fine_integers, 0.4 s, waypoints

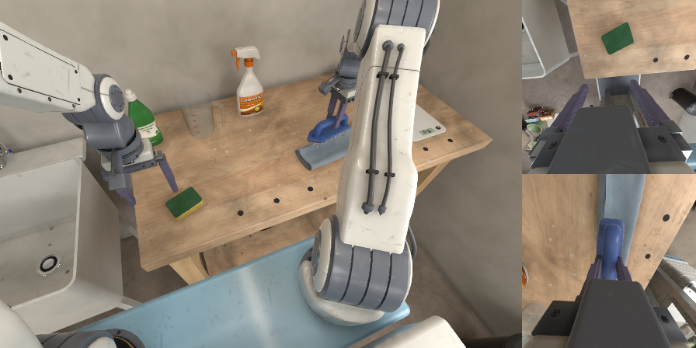R 722 -475 1012, 0 1 -100, -99 -14 0, 25. L 587 86 1097, 0 0 -100, 0 -100 0, 80. Camera 229 -27 1555, 56 -22 -80, -37 -93 0
72246,-47468,101158,-23684,20607,98,2533,58692,8624,109703,31412,-3,1,8000

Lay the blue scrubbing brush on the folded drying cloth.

71190,-53385,98780,-23278,21040,37,0,58690,8637,109697,31417,-2,-2,8000
